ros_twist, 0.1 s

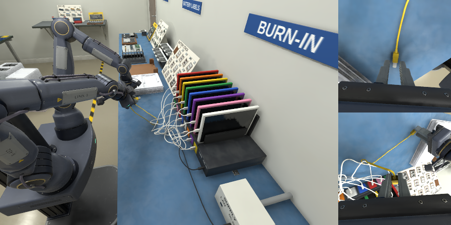R 424 51 175, 40 58 -71, -30 81 50, 13. L 395 272 26, 0 0 -100, -72 -70 0, 21. Base. Camera 432 -585 607, 20 74 -64, 97 -24 1

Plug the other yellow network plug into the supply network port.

right_twist: {linear: {x: 0.000, y: 0.000, z: 0.000}, angular: {x: 0.00, y: 0.00, z: 0.00}}
right_gripper: {position: 0.008}
left_twist: {linear: {x: -0.002, y: -0.004, z: -0.028}, angular: {x: 0.00, y: 0.00, z: 0.00}}
left_gripper: {position: 0.021}
cmd_vel: {linear: {x: 0.000, y: 0.000}, angular: {z: 0.00}}
